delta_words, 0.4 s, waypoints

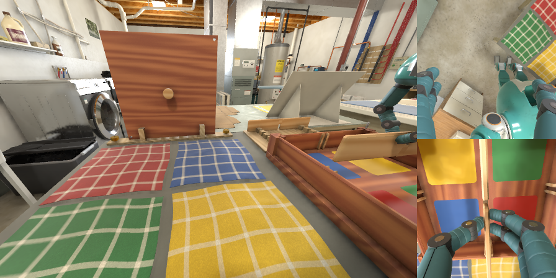R 373 104 248, 1 100 -2, 17 -2 -99, 2, tips 0 -10 145, 12 10 146, -12 9 146. L -361 -274 -140, 0 100 0, 70 0 72, 126, tips 0 75 145, 12 -74 147, -12 -74 147. Base. Head -46 25. Camera 252, 0 42 91, 100 0 0

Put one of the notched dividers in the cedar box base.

R left 1 down 9 tipnear 1 close 2t500522488i500484492m500481490 L right 0 B500500500 E501500
